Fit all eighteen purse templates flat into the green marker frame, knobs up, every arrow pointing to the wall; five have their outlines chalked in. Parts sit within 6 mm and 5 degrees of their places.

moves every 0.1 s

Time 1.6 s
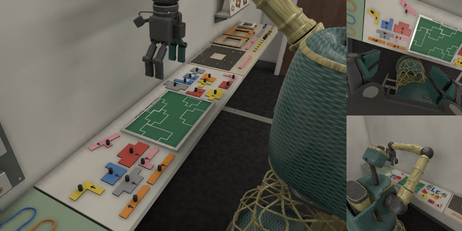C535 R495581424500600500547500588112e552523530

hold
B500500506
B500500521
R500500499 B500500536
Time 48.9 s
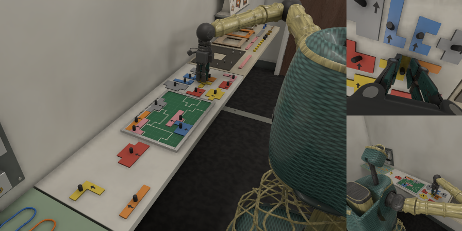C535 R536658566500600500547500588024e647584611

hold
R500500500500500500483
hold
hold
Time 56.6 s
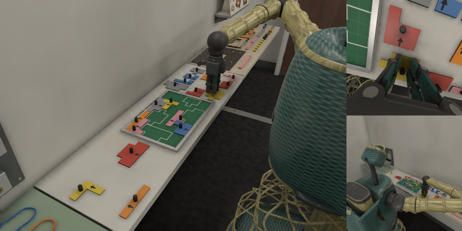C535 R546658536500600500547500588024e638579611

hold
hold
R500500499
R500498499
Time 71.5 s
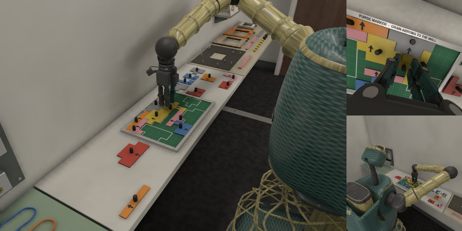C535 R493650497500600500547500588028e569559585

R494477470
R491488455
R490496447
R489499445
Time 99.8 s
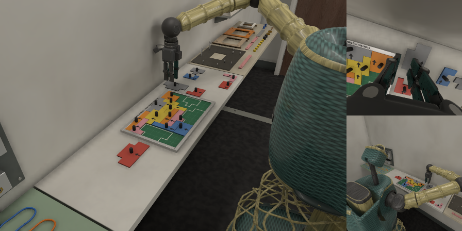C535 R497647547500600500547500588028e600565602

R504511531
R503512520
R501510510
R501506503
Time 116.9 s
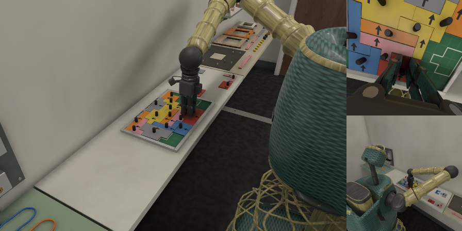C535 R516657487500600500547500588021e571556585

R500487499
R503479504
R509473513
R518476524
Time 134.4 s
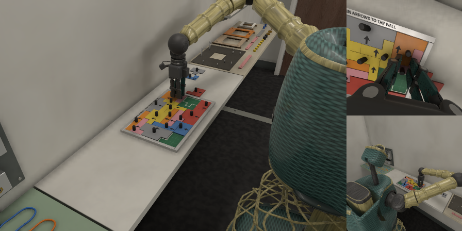C535 R505655521501600500547500588028e590561597

R501480504500500500500
R503474513
R507476526
R510486540
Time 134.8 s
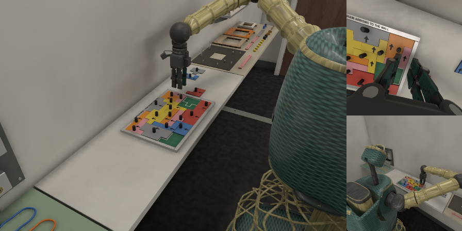C535 R507646530500600500547500588028e598559599

R511495549
R512499552
R512500552e539518514
R512500552
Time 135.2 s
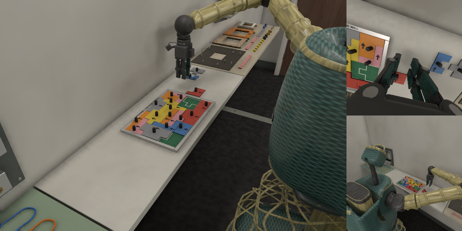C535 R512645552500600499547501588028e615565606

R512502552501500500500
R512503551
R511506546
R509511538
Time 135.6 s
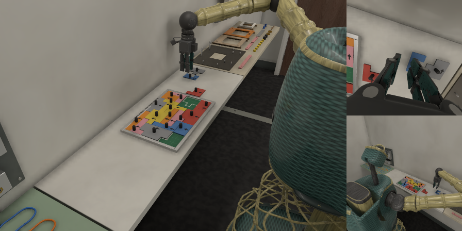C535 R516647573500600499547501588028e629572609

R506513527
R503512514
R501508505
hold
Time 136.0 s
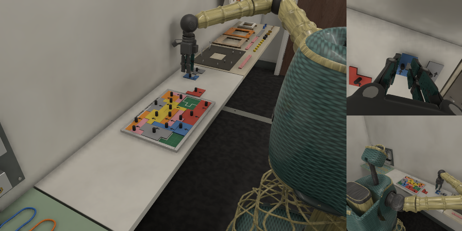C535 R518652579501600500547500588028e632575610

hold
hold
R500507500
R501515500501501501496
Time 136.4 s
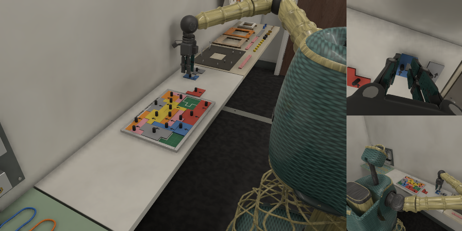C535 R518654579500600500547500588028e632575610

R501516500
R500512500
R500506499
hold
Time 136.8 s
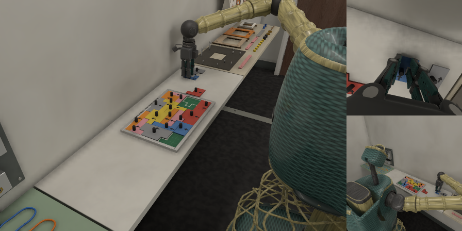C535 R518658579500600501547500588024e632577610

hold
R500500499500500500483
hold
hold
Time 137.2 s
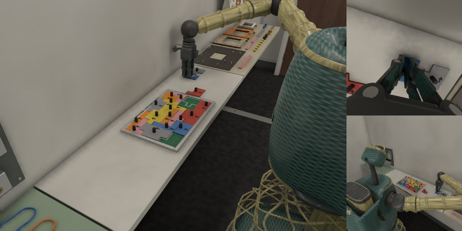C535 R518658579500600501547500588012e632577610

hold
R500498500
R500492500
R500483498
R500473494
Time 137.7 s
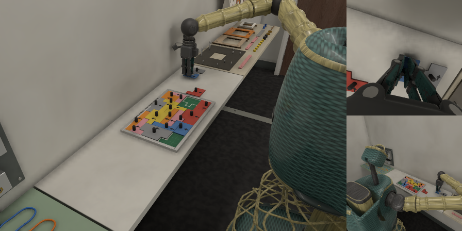C535 R518656579499600501547500588012e633576610

R499468487
R496474471e490489497
R495483457e481488496
R494492450500500499500e475486495
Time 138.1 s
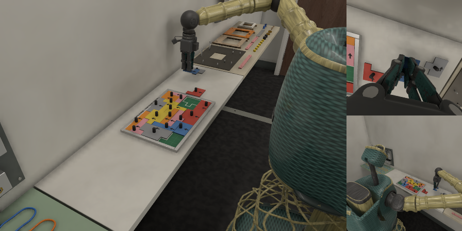C535 R517645571499600501548499588012e629571609

R494497448
R494500448
R494500448
R494500447
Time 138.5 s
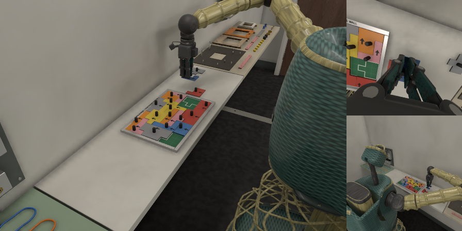C535 R514644546500600501548499588012e616564605

R495500447
R494500448
R494500448e463489486
R494502449498499500500
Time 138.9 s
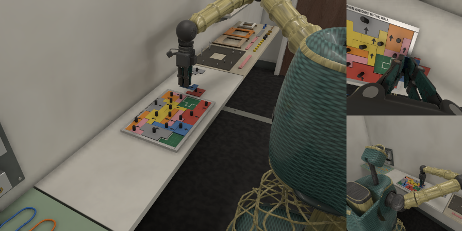C535 R512643526500600502548499588012e600557599

R495505452
R496508461499500500500
R497509470
R498508483
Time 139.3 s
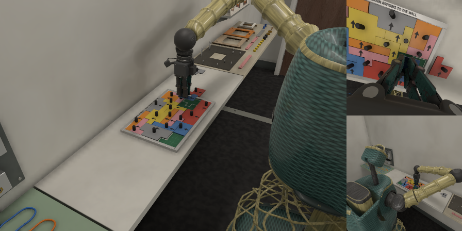C535 R511647506500600501547499588012e586554592

R499506493
R500504498
hold
hold
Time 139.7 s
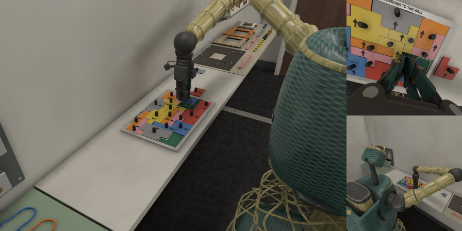C535 R510649504500600500547500588012e584554592

hold
R499510501
R499519501
R499519501500499500500
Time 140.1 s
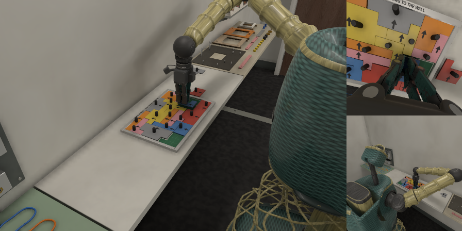C535 R510654504500600500547500588012e583556592

R500512500
R500506499
R499503498
R499502499
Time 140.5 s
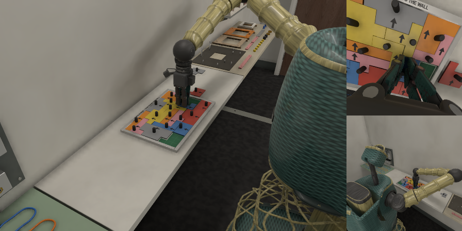C535 R510657504500600500546500589012e581557592

R500502500
hold
hold
R500501499
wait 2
R500501500500500500514
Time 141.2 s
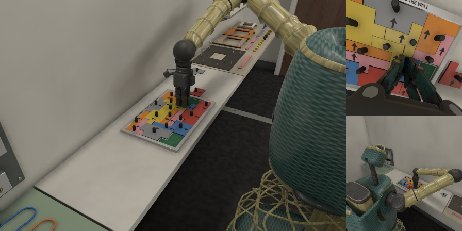C535 R510657504500600500546500589012e581557592

R500501500500500500509
hold
hold
R500495499500500500507
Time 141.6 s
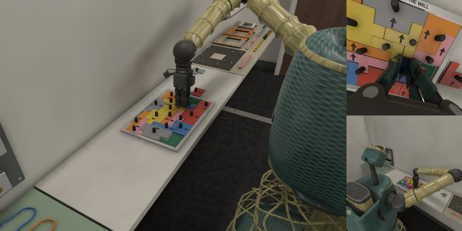C535 R510657504500600500546500589021e581558592

R500487499
R501479505
R503473514
R506476527
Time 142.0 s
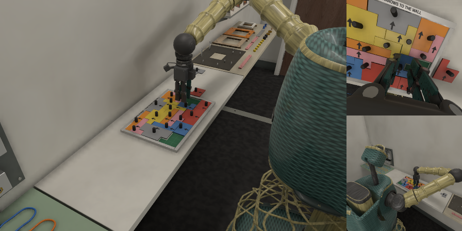C535 R510649507500600500546500589028e586555593

R508486541
R510495550e544515522
R511499553e545519521
R511500553
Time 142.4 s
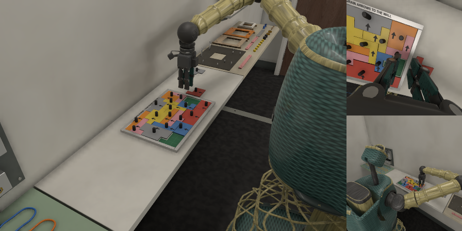C535 R514645527500600499546501589028e605560602

R510500553
R510500553
R511500553
R510500554501501500500
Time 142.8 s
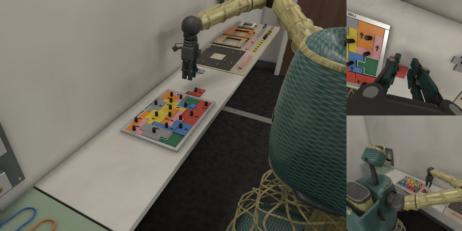C535 R519645550500600499546501589028e623567607

R510500553
R510500553
R510500553
R510501553
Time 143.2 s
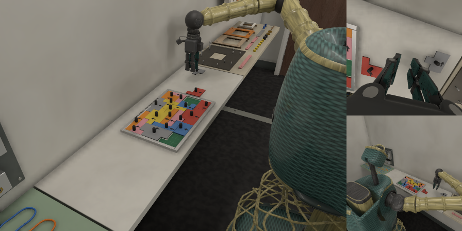C535 R523645573500600499547501588028e637574610

R510502553
R509506548e519516502
R508511541
R506514529
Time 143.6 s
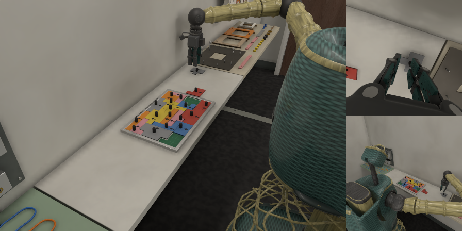C535 R527647592500600499547501588028e646581611

R502511516
R501508506
hold
hold
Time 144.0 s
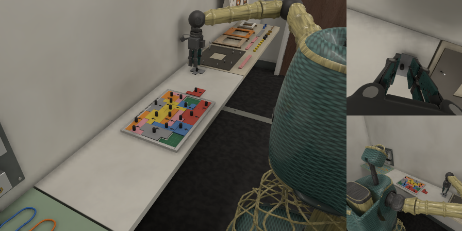C535 R528652599500600500547500588028e647582611

hold
R500507499
R500514500501500500496
R500516500
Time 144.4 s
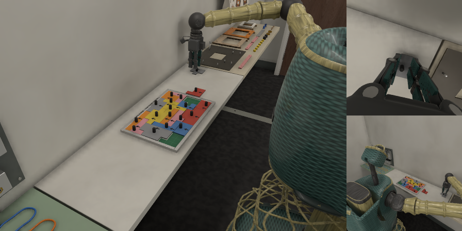C535 R528655599500600500547499588027e647583611

R500512500
R500506499
hold
hold
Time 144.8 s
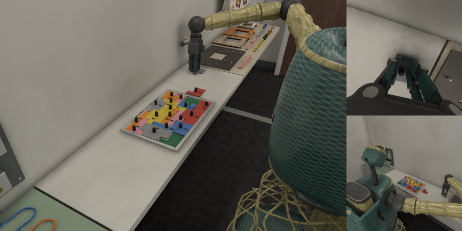C535 R528658599500600501547499588024e647583611

R500499500500500500483
hold
hold
R500500499
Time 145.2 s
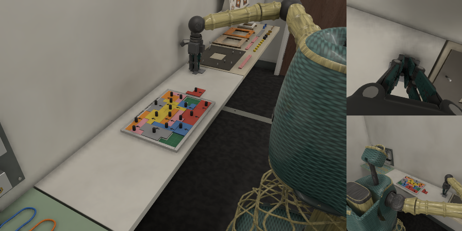C535 R528658599500600501547499588012e647583611

R500498499
R500491499
R500482498
R499471491
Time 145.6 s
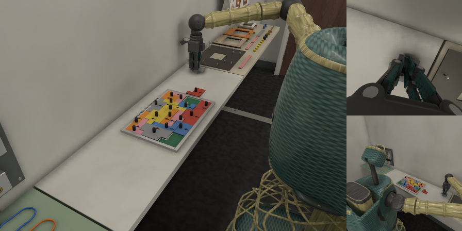C535 R528655599500600501547499588012e647583611

R497465482
R494473466
R492486452
R492495445
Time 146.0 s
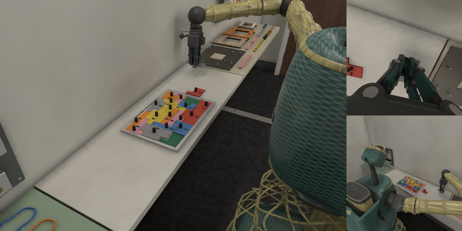C535 R526644585500600501547499588012e643577610

R492498444e478489499
R492499443
R491501443
R491500443
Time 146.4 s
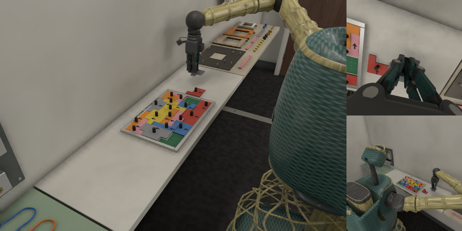C535 R523644564500600502547499588012e632571609

R492499443498500500500
R492499444
R491501444
R491502444e457484487
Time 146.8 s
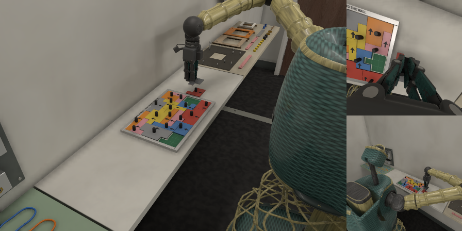C535 R519644537500600501547499588012e616562605

R491503446e457487486
R493507455
R495510465
R497509479
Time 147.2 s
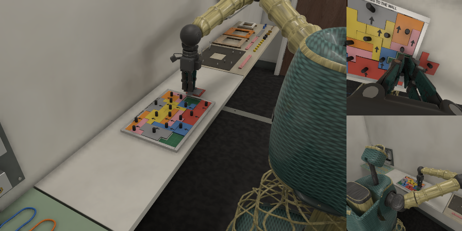C535 R517646517500600501547499588012e599557599

R498507490
hold
R499502499
R500501500
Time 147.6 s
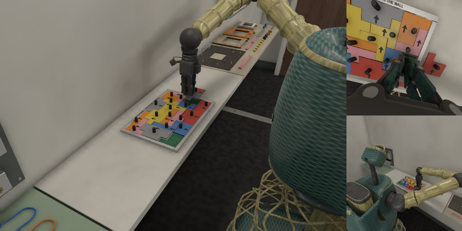C535 R516648515500600500547500588012e596557598

hold
hold
hold
R499508500
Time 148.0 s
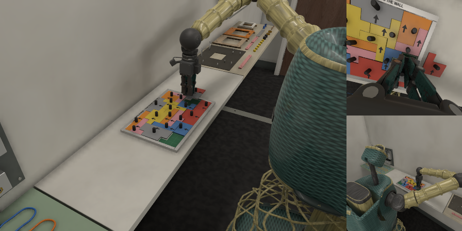C535 R516649515500600500547500588012e597557598

R498516500
R498516500
R500511500
R501507500
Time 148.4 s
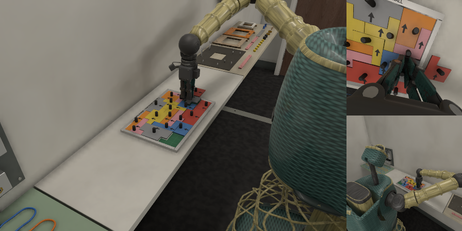C535 R515654515500600500547500588012e594560598

R500505500
R500503500
R500502499
R500501499
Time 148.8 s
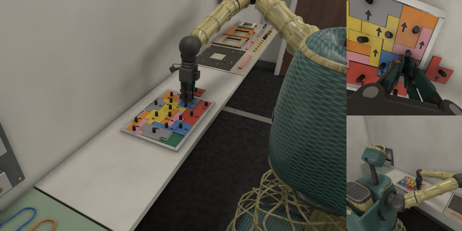C535 R516656515500600500547500588012e594560598

hold
hold
hold
hold
R500500499500500500514
